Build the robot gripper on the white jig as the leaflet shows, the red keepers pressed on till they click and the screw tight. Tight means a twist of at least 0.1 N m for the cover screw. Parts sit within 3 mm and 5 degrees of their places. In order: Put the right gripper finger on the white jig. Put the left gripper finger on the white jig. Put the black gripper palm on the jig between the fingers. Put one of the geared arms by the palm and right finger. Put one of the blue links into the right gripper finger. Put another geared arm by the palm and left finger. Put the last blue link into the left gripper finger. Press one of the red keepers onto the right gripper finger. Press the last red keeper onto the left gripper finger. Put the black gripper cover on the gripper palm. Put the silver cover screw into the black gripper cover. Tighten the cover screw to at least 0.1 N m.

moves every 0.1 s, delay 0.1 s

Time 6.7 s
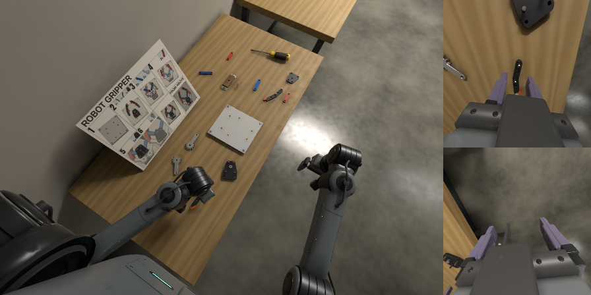C570 R590693293500600501585500447094e553642211 L485698278501600500562500422042e410644227

L500500500500500500500
hold
L500500500
hold
L500501501500500500486
L500508501
L500515501500501500500
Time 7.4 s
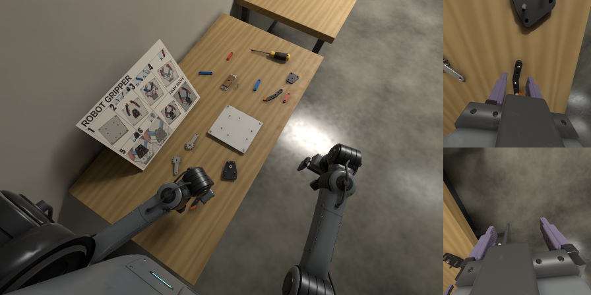C570 R590693293500600501585500447094e553642211 L485700278501600500562500422042e410644227

L500518500
L500517501
L500511501
hold
hold
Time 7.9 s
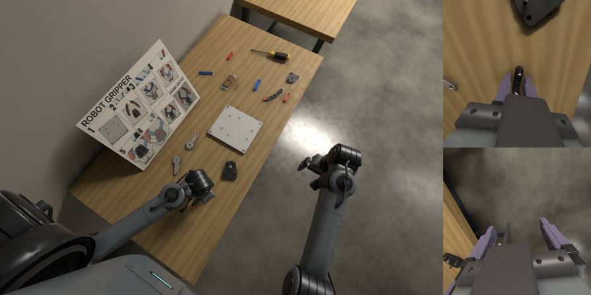C570 R590693293500600501585500447094e553642211 L485707278501600500561500421028e410644228

L500500500500500500480
hold
hold
hold
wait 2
L500497500
